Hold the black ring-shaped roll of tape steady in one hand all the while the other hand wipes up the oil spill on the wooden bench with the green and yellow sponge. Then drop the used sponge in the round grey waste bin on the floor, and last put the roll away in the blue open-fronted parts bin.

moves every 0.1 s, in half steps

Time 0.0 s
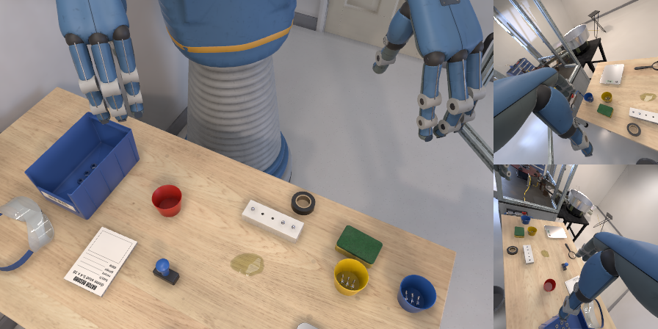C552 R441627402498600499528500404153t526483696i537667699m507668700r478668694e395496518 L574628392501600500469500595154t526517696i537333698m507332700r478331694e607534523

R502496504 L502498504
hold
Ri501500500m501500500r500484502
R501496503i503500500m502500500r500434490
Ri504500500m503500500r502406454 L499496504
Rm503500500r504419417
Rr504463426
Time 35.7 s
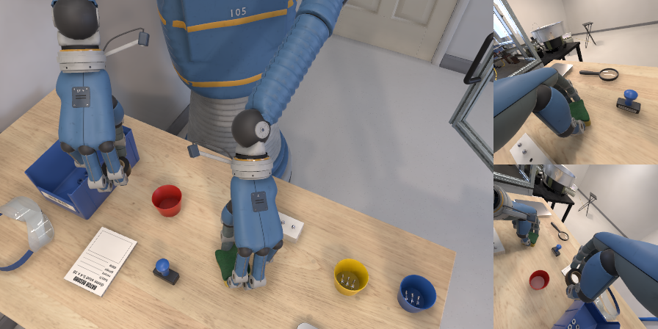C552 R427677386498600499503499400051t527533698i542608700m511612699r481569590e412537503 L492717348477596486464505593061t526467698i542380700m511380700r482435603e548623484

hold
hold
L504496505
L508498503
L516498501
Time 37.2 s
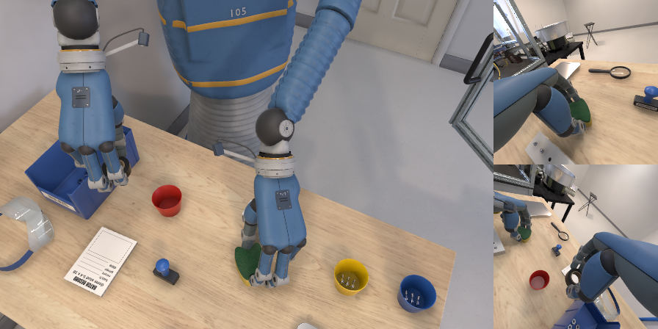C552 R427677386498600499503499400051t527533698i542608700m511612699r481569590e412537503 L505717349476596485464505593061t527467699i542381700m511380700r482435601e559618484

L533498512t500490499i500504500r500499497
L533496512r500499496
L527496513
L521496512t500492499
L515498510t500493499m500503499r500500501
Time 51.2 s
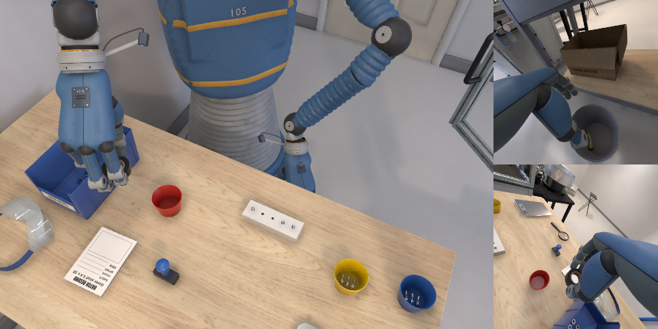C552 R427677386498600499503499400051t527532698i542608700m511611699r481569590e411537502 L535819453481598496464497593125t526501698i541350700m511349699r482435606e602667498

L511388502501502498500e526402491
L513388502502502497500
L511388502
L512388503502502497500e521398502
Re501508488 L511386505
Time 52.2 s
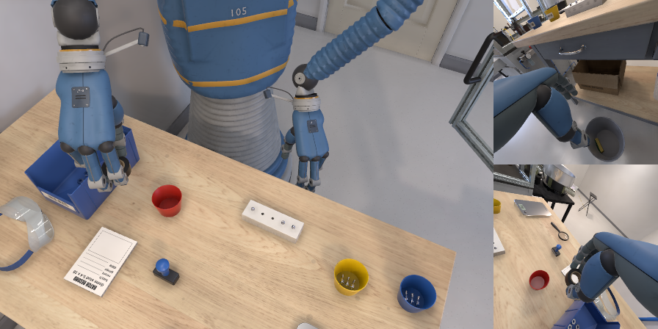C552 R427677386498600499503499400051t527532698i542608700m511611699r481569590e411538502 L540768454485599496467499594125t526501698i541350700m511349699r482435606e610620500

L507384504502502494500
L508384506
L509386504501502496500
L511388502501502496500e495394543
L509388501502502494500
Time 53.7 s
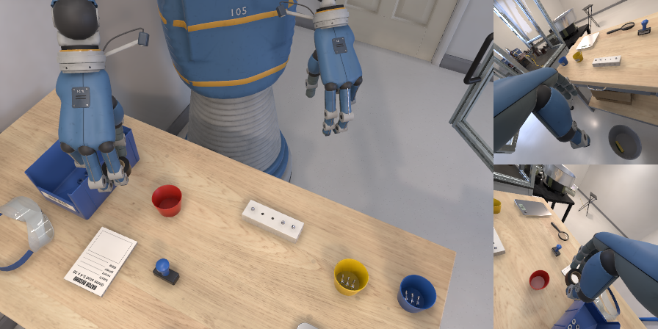C552 R427677386498600499503499400051t527532698i542608700m511611699r481569590e411538502 L553694452498600499469501595125t526501698i541350700m511349699r482435606e606555542

L531432490501500496500
L523450491501500496500
L512472496
hold
hold
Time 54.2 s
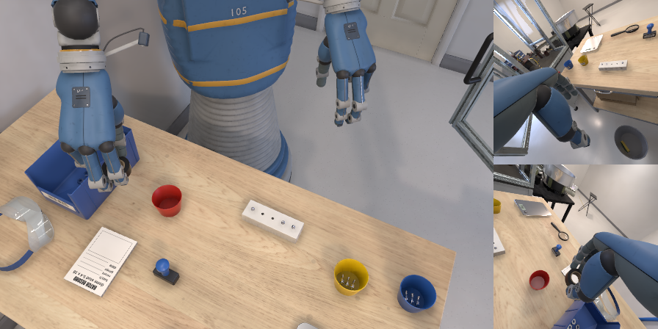C552 R427677386498600499503499400051t527532698i542608700m511611699r481569590e411538502 L557684450500600500470500595125t526501698i541350700m511349699r482435606e605550550

hold
hold
hold
hold
hold
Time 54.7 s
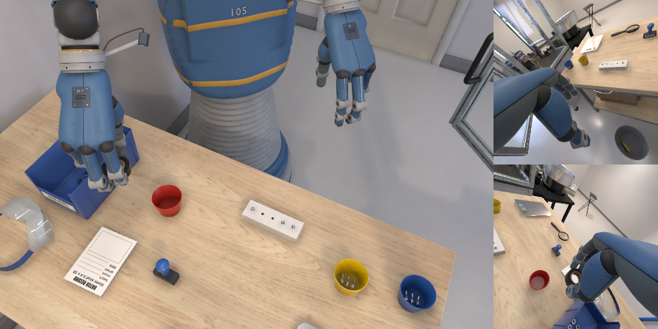C552 R427677386498600499503499400051t527532698i542608700m511611699r481569590e411538502 L557684450501600500470500595125t526501698i541350700m511349699r482435606e605550550

L502498504
hold
hold
R494496508500504500500
R487498515500508500500
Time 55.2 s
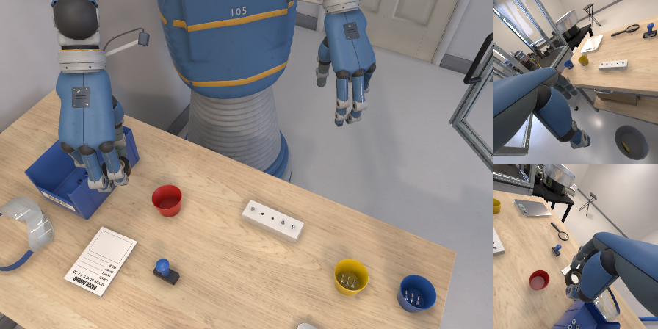C552 R427677386498600499502499400051t527532698i542608700m511611699r481569590e411538502 L558684450501600500470500595125t526501698i541350700m511349699r482435606e605550550

R478500526500512500500
R470500533500516500500
R460502538500520500500
R453504541502524501500t503518497i498490497m500494499
R449506543502526501500
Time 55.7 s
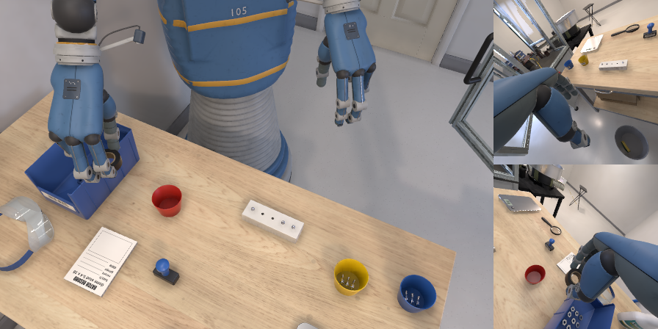C552 R419678393498600499489499401051t527532698i542608700m511611699r481569590e417535507 L558684450501600500470500595125t526501698i541350700m511349699r482435606e605550550

R451504544502526501500
R450504546501526503500
R453504545502526504500
R453506545502526504500
R454504544503526502500
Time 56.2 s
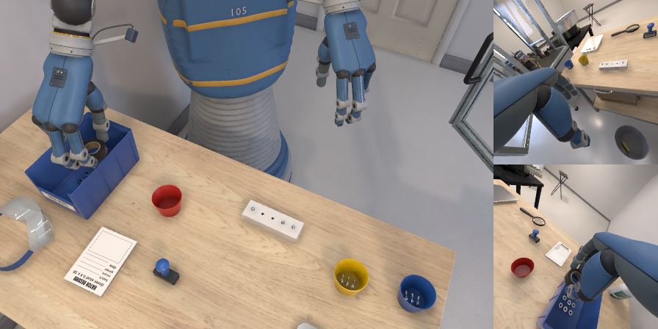C552 R407680402498600499468499405051t527532698i542608699m511611700r481569590e427534511 L558684450501600500470500595125t526501698i541350700m511349699r482435606e605550550

R456504540502524501500
R461504536502520501500
R468502529503516502500
R478502522503512502500
R489498512
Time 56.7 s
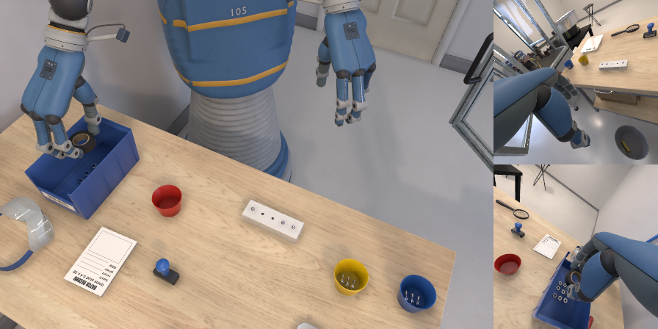C552 R399682409499600500454500411051t527532698i542608699m511611700r481569590e433535513 L558684450501600500470500595125t526501698i541350700m511349699r482435606e605550550

hold
R501496503501500503500
R501496503
hold
hold
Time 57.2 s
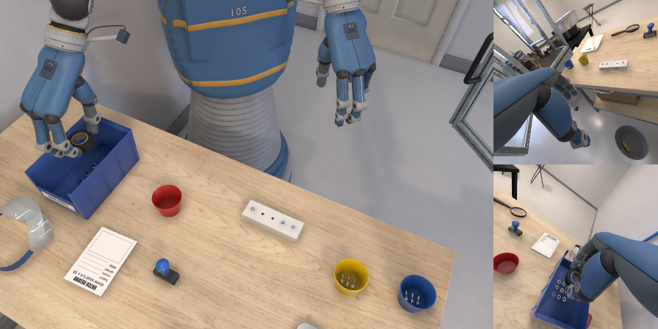C552 R398682410498600501453500412051t527532698i542608699m511611700r481569590e435535513 L558684450501600500470500595125t526501698i541350700m511349699r482435606e605550550

hold
R502496504
R504496505
hold
Rt501518497i499491498
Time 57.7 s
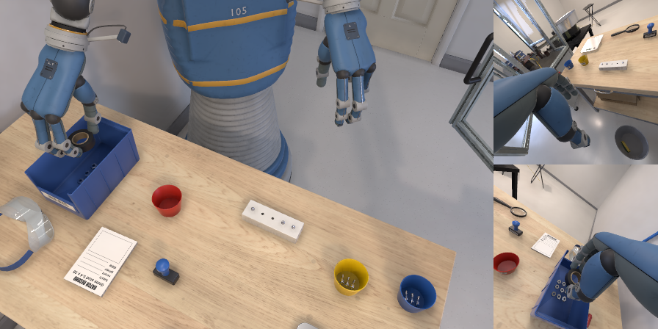C552 R398682410497600501453500412051t527532698i542608699m511611700r481569590e435535513 L558684450501600500470500595125t526501698i541350700m511349699r482435606e605550550

hold
hold
R499502502
R497508501
R494518498
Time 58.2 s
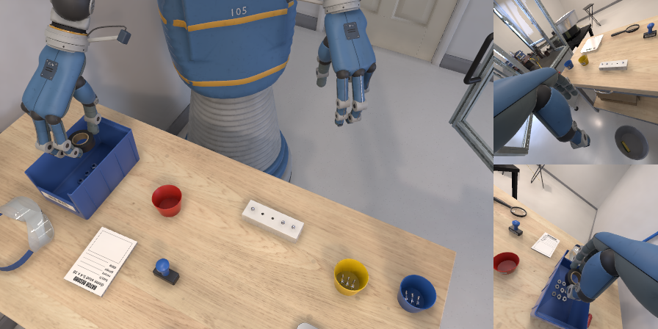C552 R398683410497600501453500412051t527532698i542608700m511611700r481569590e435535512 L558684450501600500470500595125t526501698i541350700m511349699r482435606e605550550

R493526496
R495534497
R497538498
R499540502
R501542503
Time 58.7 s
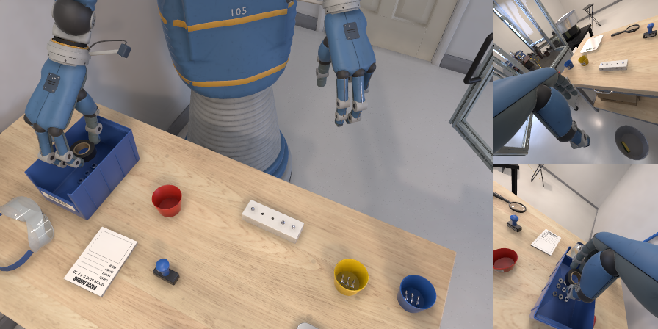C552 R397691409498600501453500412051t527532698i542608700m511611700r481569590e435539504 L558684450501600500470500595125t526501698i541350700m511349699r482435606e605550550

R501542503
R501542503
R501542503
R501542503
R501542503
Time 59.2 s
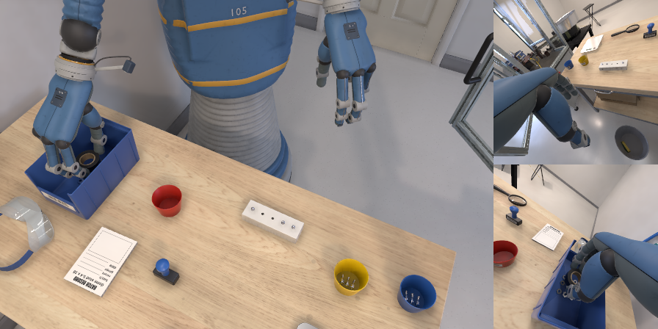C552 R397702409498600501453500412051t527532698i542608700m511611700r481569590e436544495 L558684450501600500470501595125t526501698i541350700m511349699r482435606e605550550

R502542501
R502538501
R502534504
R501526503
R501518506
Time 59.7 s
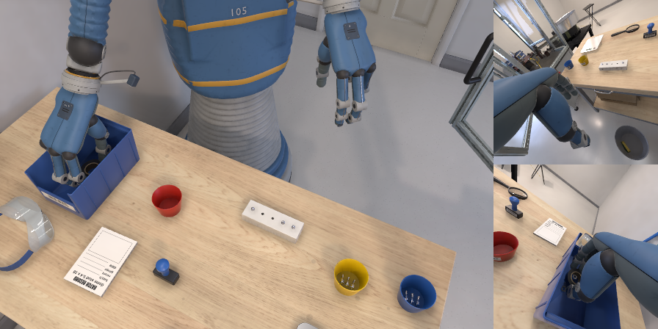C552 R397711409498600501453500412051t527532698i542608700m511611700r481569590e437550486 L558684450501600500470500595125t526501698i541350700m511349699r482435606e605550550

R501508503
hold
hold
hold
hold
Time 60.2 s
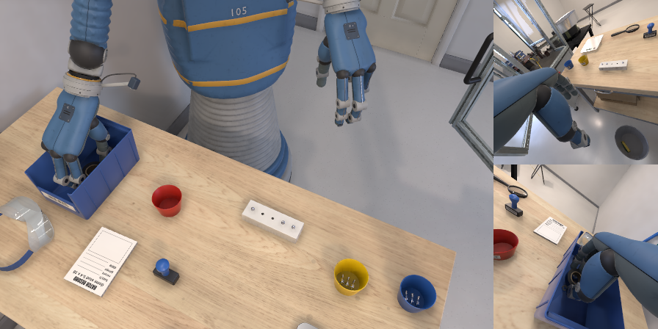C552 R397713409498600501453500412051t527532698i542608700m511611700r481569590e438551485 L558684450501600500470500595125t526501698i541350700m511349699r482435606e605550550

hold
R501500503
R501504503
R499506504
R499506504
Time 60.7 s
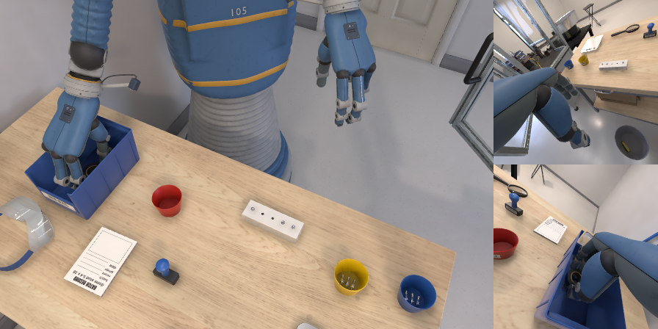C552 R397714409498600501453500412051t527532698i542608700m511611700r481569590e438551484 L558684450501600500470500595125t526501698i541350700m511349699r482435606e605550550

R501506506
R502508504
R502508504
R501508503
hold
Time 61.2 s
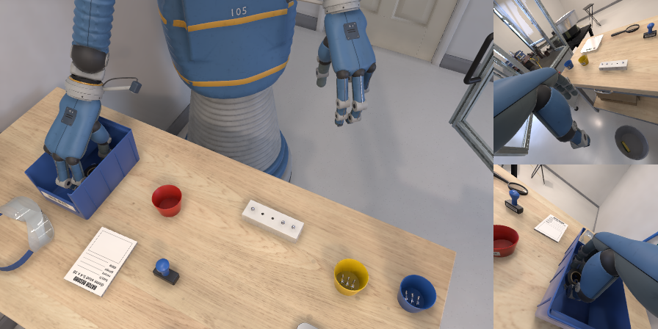C552 R397716409497600501453500412051t527532698i542608700m511611700r481569590e438553482 L558684450501600500470500595125t526501698i541350700m511349699r482435606e605550550

hold
R501496503
hold
hold
hold
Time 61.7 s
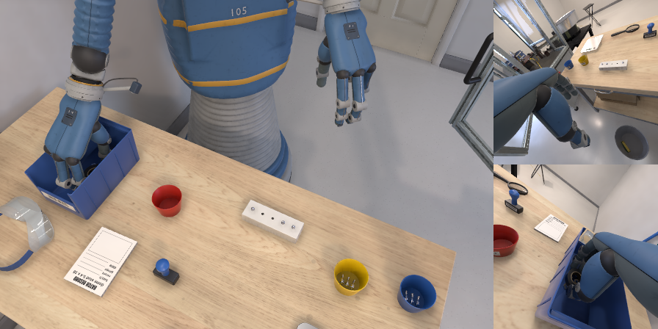C552 R397716409497600501453500412051t527532698i542608700m511611700r481569590e438553482 L558684450501600500470500595125t526501698i541350700m511349699r482435606e605550550

hold
hold
Rt501511499i499495499m500496499
Rt500502500i500499500m500499500
Rt500499500i500501500m500501500
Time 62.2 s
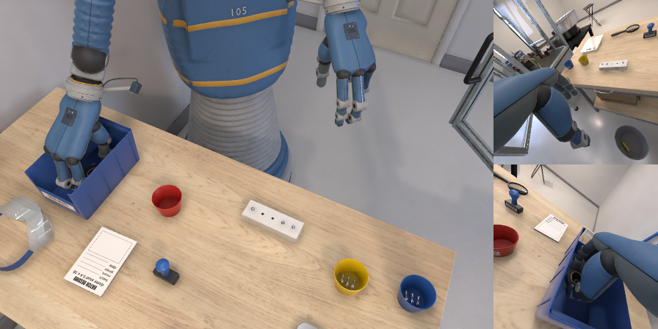C552 R397716409497600501453500412052t527532698i542608700m511612700r481569590e438553482 L558684450501600500470500595125t526501698i541350700m511349699r482435606e605550550

Rt500498500i500503500m500503500
Rt500497500i500504500m500504500
Rt500495500i500509500m500507500r500499502
Rt500491500i500514500m500511500r500498508
Rt500495500
